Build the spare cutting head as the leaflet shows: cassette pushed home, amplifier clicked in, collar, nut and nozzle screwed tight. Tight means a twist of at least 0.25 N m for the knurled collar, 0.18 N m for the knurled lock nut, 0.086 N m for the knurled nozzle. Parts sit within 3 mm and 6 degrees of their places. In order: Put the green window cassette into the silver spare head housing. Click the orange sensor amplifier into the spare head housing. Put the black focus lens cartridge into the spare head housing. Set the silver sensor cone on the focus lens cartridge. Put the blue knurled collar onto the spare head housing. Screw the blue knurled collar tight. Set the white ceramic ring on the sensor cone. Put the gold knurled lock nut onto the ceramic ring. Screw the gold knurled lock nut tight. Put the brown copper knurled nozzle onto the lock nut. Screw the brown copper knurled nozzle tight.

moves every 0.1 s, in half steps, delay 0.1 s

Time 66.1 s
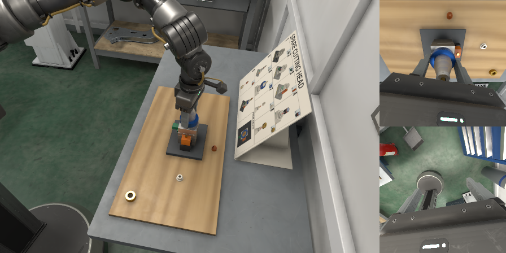C548 R410606220500600500463500407110e350527207 L508650389500600500442500419058e465560427

L501498498500616500500e498496499
L501498498500616500500
L501498498500616500500e500504503
L501498498500616500500
L501498498500612500500e500508506
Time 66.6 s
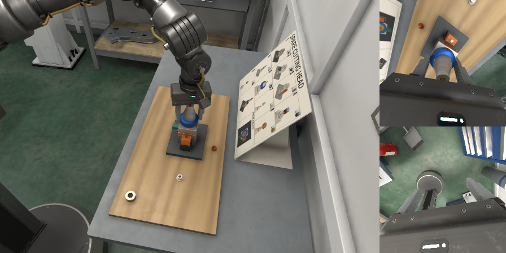C548 R410606220500600500463500407110e350527207 L508650389500600500400500506058e465560427

L500498497500596500500
L500498497499576502500
L500498497499544502500
hold
hold
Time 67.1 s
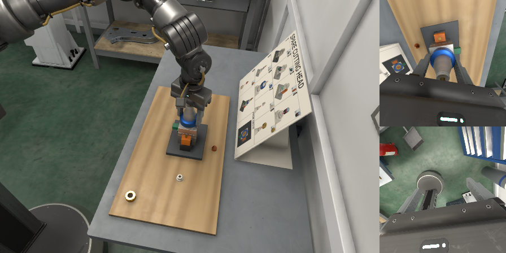C548 R410606220500600500463500407110e350527207 L508650389500600500418500557058e465560427

L498498499500500500500
hold
hold
L498498499500500500510
hold
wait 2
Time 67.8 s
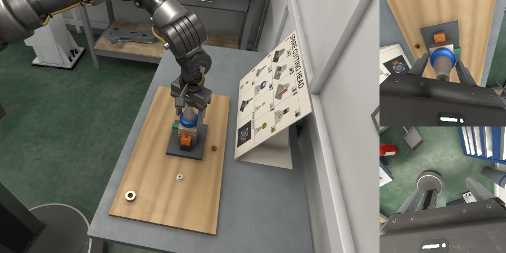C548 R410606220500600500463500407110e350527207 L508650389500600500418500557068e465559427

L500500500500490500500
L502502501500476500500
L502502501500448500500
L499502502500416500500
L500500500500394500500
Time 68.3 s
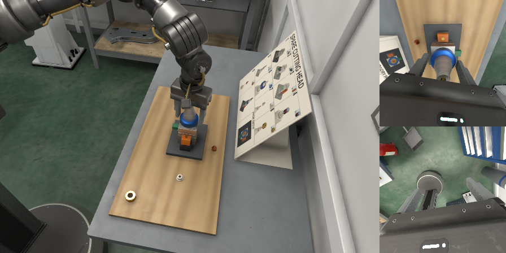C548 R410606220500600500463500407110e350527207 L508650389500600500403500526068e465561428

L500500500500386500500
L500500500500384500500e502512504
L499502502500384500500
L500500500500384500500e500500500
L500498500500384500500
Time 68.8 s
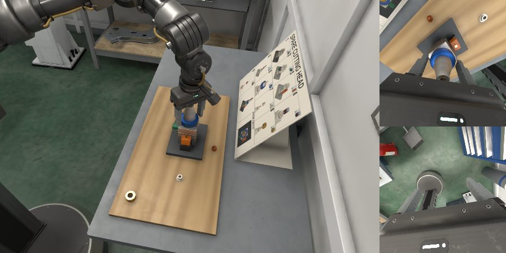C548 R410606220500600500463500407110e350527207 L509650389500600500426500433068e465565429

L498498499500386500500e500494497
L499500502500386500500
L500500500500386500500e500500500
L500500500500384500500e500496497
L500500500500384500500
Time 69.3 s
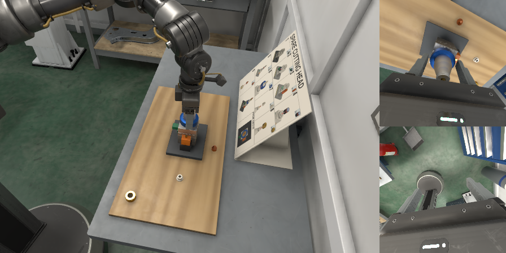C548 R410606220500600500463500407110e350527207 L509650389500600500517500401068e465564429

L500500500500386500500e500500500
L499500502500384500500e500498500
L500500500500386500500
L500498500500384500500e500496497
L500500500500386500500
